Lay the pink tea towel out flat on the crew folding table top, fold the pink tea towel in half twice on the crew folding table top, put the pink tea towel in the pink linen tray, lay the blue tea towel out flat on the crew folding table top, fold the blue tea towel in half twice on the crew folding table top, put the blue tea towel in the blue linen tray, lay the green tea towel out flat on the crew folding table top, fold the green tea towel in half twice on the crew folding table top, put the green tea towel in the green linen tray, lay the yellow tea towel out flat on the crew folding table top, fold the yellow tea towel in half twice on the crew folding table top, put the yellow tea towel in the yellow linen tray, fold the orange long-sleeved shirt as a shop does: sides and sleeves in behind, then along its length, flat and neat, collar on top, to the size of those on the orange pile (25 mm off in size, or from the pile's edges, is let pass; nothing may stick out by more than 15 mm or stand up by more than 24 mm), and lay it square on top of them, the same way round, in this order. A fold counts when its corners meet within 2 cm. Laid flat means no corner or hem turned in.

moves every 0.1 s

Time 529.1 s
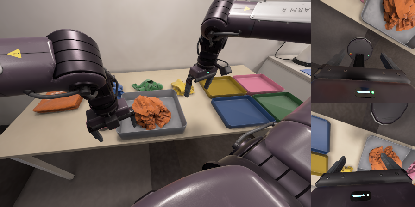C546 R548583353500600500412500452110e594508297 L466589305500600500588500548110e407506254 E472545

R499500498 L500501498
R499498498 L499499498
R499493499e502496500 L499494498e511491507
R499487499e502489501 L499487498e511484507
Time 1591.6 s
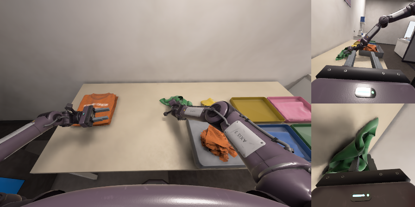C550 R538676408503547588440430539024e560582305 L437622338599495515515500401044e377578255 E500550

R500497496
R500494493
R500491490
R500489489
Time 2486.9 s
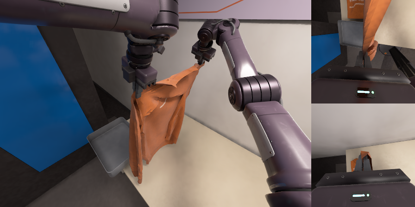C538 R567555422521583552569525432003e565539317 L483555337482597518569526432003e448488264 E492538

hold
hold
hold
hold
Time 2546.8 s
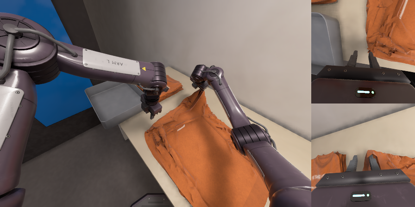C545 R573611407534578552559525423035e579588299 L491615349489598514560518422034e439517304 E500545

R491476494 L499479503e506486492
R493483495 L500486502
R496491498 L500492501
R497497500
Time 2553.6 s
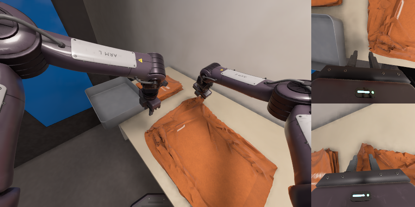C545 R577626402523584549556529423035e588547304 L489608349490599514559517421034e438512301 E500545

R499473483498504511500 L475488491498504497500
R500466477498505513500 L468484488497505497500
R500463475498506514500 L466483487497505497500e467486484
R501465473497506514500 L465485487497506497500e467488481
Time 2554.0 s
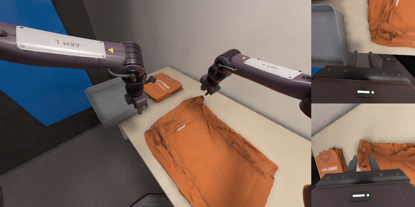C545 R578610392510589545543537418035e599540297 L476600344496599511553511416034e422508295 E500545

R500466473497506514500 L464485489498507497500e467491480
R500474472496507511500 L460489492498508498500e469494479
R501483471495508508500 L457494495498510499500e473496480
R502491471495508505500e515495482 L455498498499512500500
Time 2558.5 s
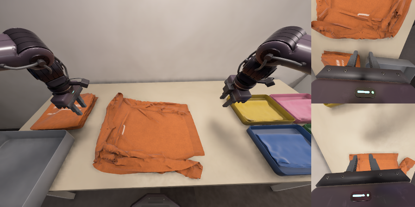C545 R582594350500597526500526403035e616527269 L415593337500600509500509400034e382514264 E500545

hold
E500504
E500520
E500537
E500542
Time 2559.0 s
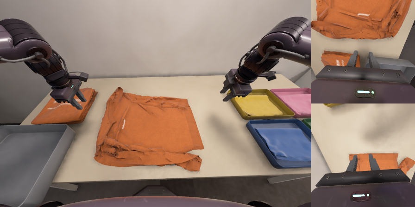C549 R582593351500597526500526403035e616526270 L415592338500600509500509400034e382513265 E500549

E500531
hold
hold
hold
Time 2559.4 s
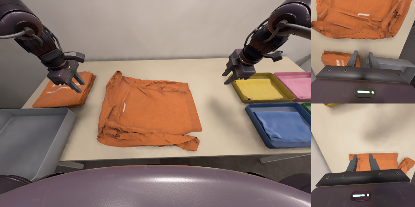C555 R582591353500597526500526403035e616524272 L415591340500600509500509400034e382511267 E500555

hold
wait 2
B501499500
B508496502
L499501499 B518490506
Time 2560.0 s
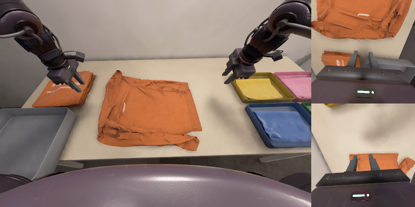C555 R582591353500597526500526403035e617524273 L415591340500600509500509400034e382511268 E500555

B525486509
B523487508
B513493504
hold
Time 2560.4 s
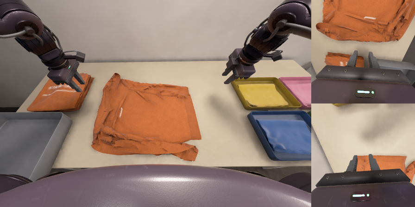C555 R582592352500597525500525403035e615524270 L414591340499600508500508400034e381511264 E500555

hold
hold
hold
hold
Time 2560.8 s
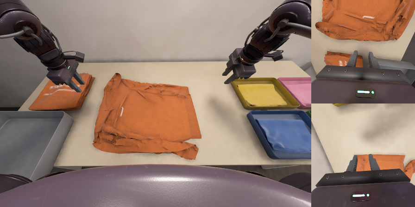C555 R582591353500597526500526403035e616524273 L415590340500600509500509400034e382511267 E500555

hold
hold
hold
hold
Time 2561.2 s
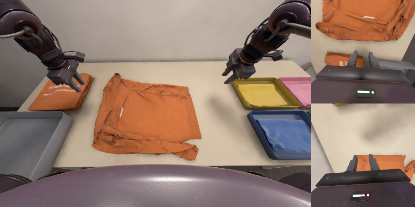C555 R582591353500597526500526403035e616524272 L415591340500600509500509400034e382511267 E500555

R496504500499498500500 L501504499500502500500
R492508502499495499500 L503508500499505500500e504500509
R484513506498491499500 L507514500499509500500e504504514
R477519509496488498500 L510520500499512500500e507503516
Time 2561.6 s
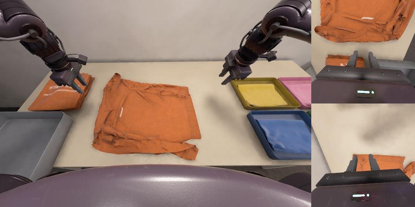C555 R578594354499597524508524403035e614524275 L417594340500600508493508401034e381513269 E500555

R475523509495486498500 L512523500499514501500e509502517
R473524509495484498500 L513524501499516501500e508506520
R473524509495484498500 L514524500499516500500
R473525508496484498500 L514524500498516500500e510506520
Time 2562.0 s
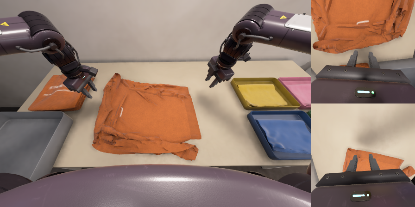C555 R568605359498599515530515406035e605523286 L423604341501600506470506405034e383517275 E500555

R472526508496483498500 L514524500498517501500e511508522
R472526510495483498500 L514525500499516501500
R472526510495484498500 L513525500499516500500e512508521
R472526509496484498500 L513525500498516500500e513510521
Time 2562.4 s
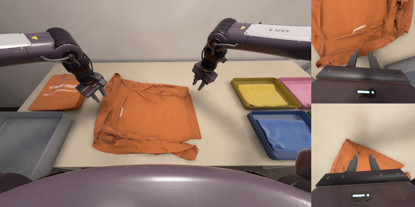C555 R556616363498600507554507416035e593525298 L430615341500600503447502415034e386522282 E500555

R473523508496485498500 L512523500499515500500
R476520508496487498500 L512521500499514500500
R482515505497490499500 L509515500499510500500e511507516
R489510502499494499500 L505510499500506500500e508508512
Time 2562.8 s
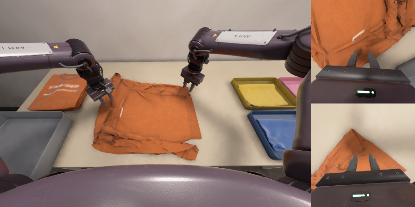C555 R546625366500600500569501428035e581529306 L435623341500600500431500428034e389526288 E500555

Le506503508
R499501499500499500500
hold
L499501500
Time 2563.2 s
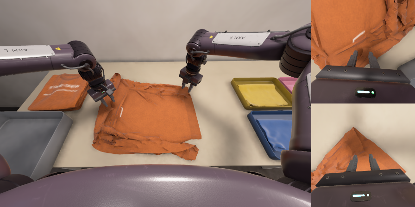C555 R545625367500600500571500430035e579529307 L436624341500600501430501429034e389527288 E500555

hold
R498500499
R498499498
R499499497 L498500498
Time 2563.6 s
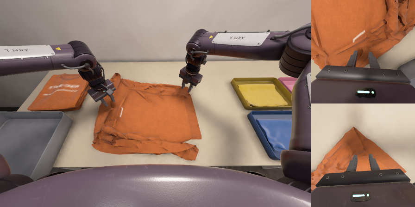C555 R545625367500600500571500430035e579529307 L436624341500600500430501429034e389527288 E500555

hold
R499500498
hold
hold
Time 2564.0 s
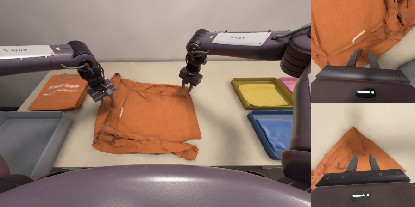C555 R545625366500600500571500430035e580529306 L436624341500600501430501429034e389527288 E500555

R499501499 L499502499500502500500
R499502499 L499503499500506500500
R499505499 L498505499500510500500
R498507499 L498507500500514500500
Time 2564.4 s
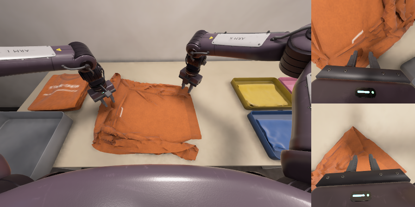C555 R545626366500600500571500430035e580530307 L435625341500600500424500435034e389527288 E500555

R497508499 L498508500500517500500e506503508
R497508499 L497509500500518500500e504507507
R497508498 L497510500500518500500
R498508498500500500503 L497510500500518500500
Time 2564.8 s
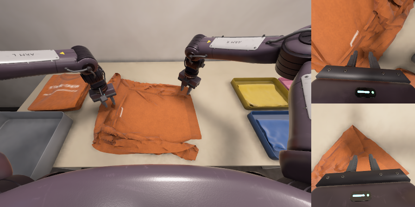C555 R544630366500600500571500430035e579532307 L435628341500600500410500457034e389530289 E500555

R498508499 L497509501500518500500
R497509499 L497509501500518500500e505503507
R497509499 L497509500500518500500e503507506
R498509499500500500497 L497510500500518499500
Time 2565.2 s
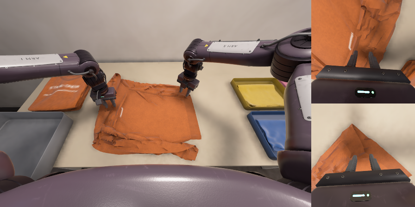C555 R543634366500600500571500430038e578534308 L434633342500600500401500487034e389533290 E500555

R498509498 L498509500501518499500
R498508499 L498508500501517500500
R498508499501500500506 L498509500500516500500e506503507
R499509499 L497510500500514500500e505508506
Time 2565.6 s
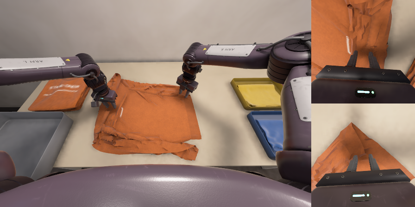C555 R543638366500600501571501430034e578536309 L433637343500600500401500513034e389534291 E500555

R499510499 L498511499500510500500e505507506
R499510499 L499511500500505500500
R499509499 L499511500500502500500
R499510498 L499511499
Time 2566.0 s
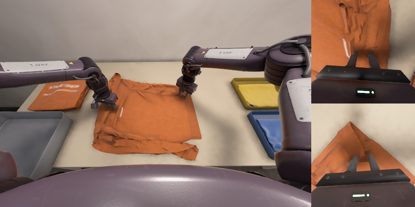C555 R543642366500600501571501430034e578538309 L433641343500600500402500520034e390537292 E500555

R499508499 L499508499
R499505500 L499505499
L499503499
R499501499
